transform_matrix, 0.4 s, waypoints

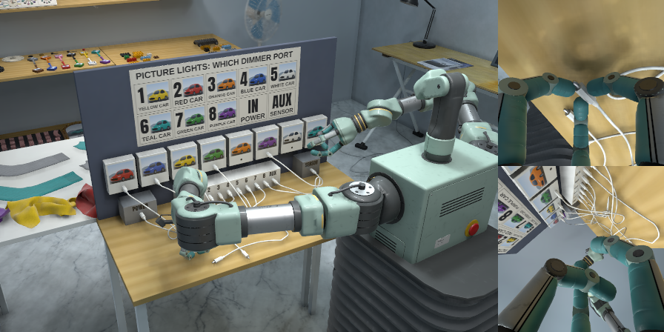R 496 -1 224, 40 80 -46, -90 23 -38, 32, tips 0 29 103, 18 11 146, -19 10 146. L 421 466 23, 0 0 -100, 100 7 0, 15, tips 0 16 132, 13 -8 132, -13 -7 132. Base. Camera -650 927 924, 76 -46 -47, -51 -86 0
right matrix: 0.196 -0.897 0.396 0.496 -0.559 0.230 0.797 -0.001 -0.806 -0.377 -0.456 0.224; gripper: 0.032; thumb: 0.000 0.029 0.103; index: 0.018 0.011 0.146; middle: -0.019 0.010 0.146
left matrix: -0.073 0.997 -0.003 0.421 0.997 0.073 0.003 0.466 0.003 -0.003 -1.000 0.023; gripper: 0.015; thumb: 0.000 0.016 0.132; index: 0.013 -0.008 0.132; middle: -0.013 -0.007 0.132
base: 0.000 0.000 0.000

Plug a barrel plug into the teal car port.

right matrix: 0.196 -0.897 0.396 0.496 -0.558 0.230 0.797 -0.001 -0.806 -0.378 -0.455 0.224; thumb: 0.000 0.029 0.102; middle: -0.019 0.011 0.146
left matrix: 0.024 0.999 0.024 0.429 1.000 -0.024 0.009 0.435 0.010 0.023 -1.000 0.172; gripper: 0.000; thumb: 0.000 0.014 0.131; index: 0.012 -0.006 0.131; middle: -0.011 -0.006 0.131
